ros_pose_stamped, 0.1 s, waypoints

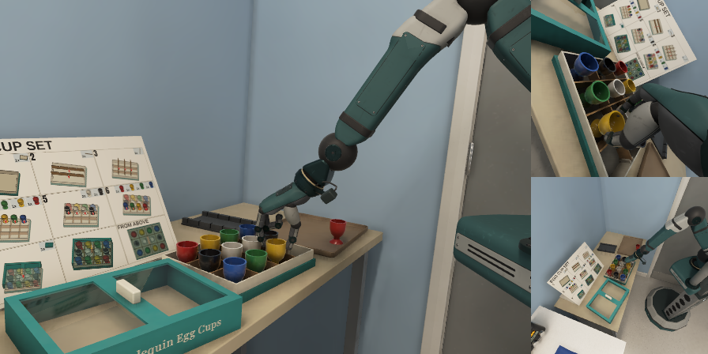R 330 474 71, 16 -6 -98, 30 96 -1, 22, tips 15 20 124, 15 71 125, 7 44 63. Base. Camera -521 615 354, 98 -13 -16, -12 -99 6
pose: {position: {x: 0.3298, y: 0.4740, z: 0.0712}, orientation: {x: 0.149, y: 0.985, z: -0.015, w: 0.085}}
gripper: {position: 0.0225}
thumb: {thumb_x: 0.0151, thumb_y: 0.0204, thumb_z: 0.1242}
index: {index_x: 0.0147, index_y: 0.0714, index_z: 0.1254}
middle: {middle_x: 0.0066, middle_y: 0.0443, middle_z: 0.0629}
base: {forward: 0.0000, left: 0.0000, turn_left: 0.000}

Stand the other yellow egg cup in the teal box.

pose: {position: {x: 0.3298, y: 0.4740, z: 0.0612}, orientation: {x: 0.154, y: 0.984, z: -0.015, w: 0.087}}
gripper: {position: 0.0076}
thumb: {thumb_x: 0.0160, thumb_y: 0.0328, thumb_z: 0.1220}
index: {index_x: 0.0162, index_y: 0.0589, index_z: 0.1230}
middle: {middle_x: 0.0066, middle_y: 0.0438, middle_z: 0.0635}
base: {forward: 0.0003, left: 0.0000, turn_left: 0.000}
